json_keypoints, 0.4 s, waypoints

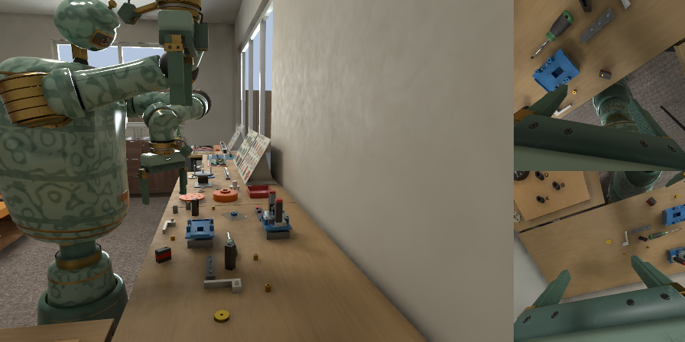R 388 -418 1232, 0 0 -100, 0 100 0, 110. L 289 -86 975, 0 3 -100, -73 -68 -2, 110. Base. Camera 455 -958 1216, 11 97 -20, 99 -11 1
{"right": {"points": [387.8, -417.7, 1352.2, 387.8, -483.0, 1232.4, 387.8, -353.0, 1232.1]}, "left": {"points": [289.2, -89.9, 1095.2, 241.7, -130.5, 973.9, 337.0, -42.0, 976.7]}, "base": [0.0, 0.0, 0.000]}

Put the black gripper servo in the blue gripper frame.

{"right": {"points": [387.5, -417.4, 1352.4, 387.5, -482.7, 1232.6, 387.5, -352.7, 1232.2]}, "left": {"points": [277.7, -96.3, 1086.9, 228.2, -138.5, 967.0, 327.7, -54.9, 966.8]}, "base": [0.2, -0.2, 0.000]}
